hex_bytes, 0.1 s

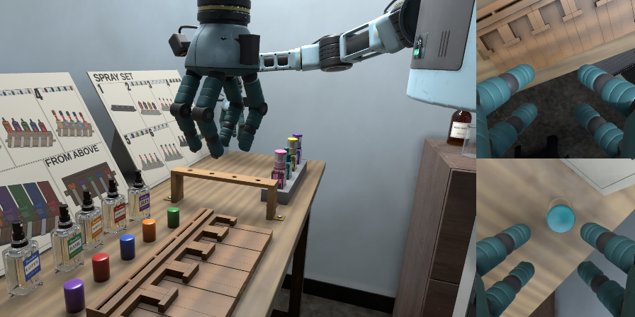R -13 233 1127, 0 100 0, -30 0 95, 38, tips 18 -27 131, 19 27 131, -19 27 131, -19 -27 131. L -18 95 423, 0 100 0, 67 0 74, 32, tips 19 24 131, 19 -24 131, -19 -24 131, -19 24 131. Base. Camera 301, 1 27 96, 100 -4 0

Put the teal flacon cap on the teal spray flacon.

7FE80A80D800800800A9D800800800800800800800800800800800800800800800800800800B65800800800800800800800800800800800800800800800
